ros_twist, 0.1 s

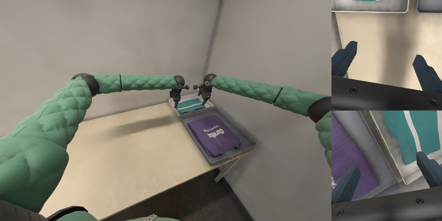R 930 -179 213, 30 7 -95, 91 26 31, 90. L 870 35 214, 29 8 -95, -92 -25 -30, 91. Base. Camera 152 9 745, 75 10 -66, 13 -99 0

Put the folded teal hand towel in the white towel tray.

right_twist: {linear: {x: -0.188, y: 0.096, z: 0.039}, angular: {x: -0.01, y: -0.01, z: -0.25}}
right_gripper: {position: 0.094}
left_twist: {linear: {x: -0.129, y: 0.119, z: 0.033}, angular: {x: 0.00, y: -0.07, z: -0.26}}
left_gripper: {position: 0.094}
cmd_vel: {linear: {x: 0.000, y: 0.000}, angular: {z: 0.00}}
